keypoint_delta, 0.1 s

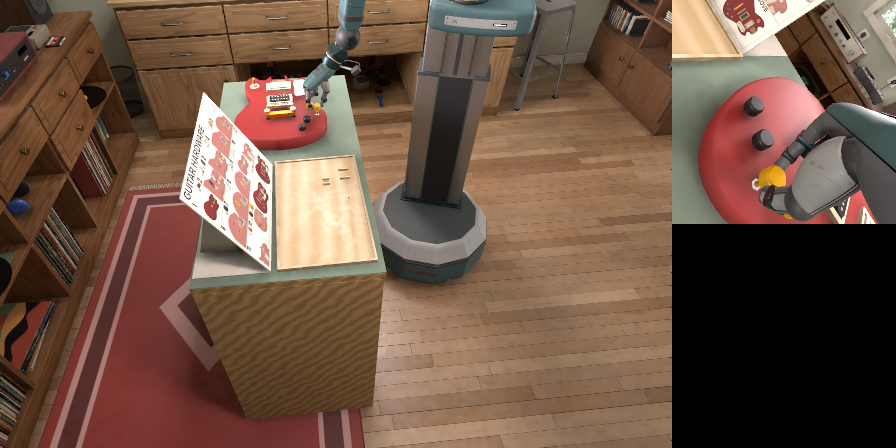R -84 786 1309, -4 99 10, -92 0 -40, 10, tips 15 28 124, 15 62 125, 7 45 62. Base. Camera 1728, -2 72 69, 100 2 0

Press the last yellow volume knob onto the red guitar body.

R499500502491500496510500504t501513496i502487496m500500500 B500500500
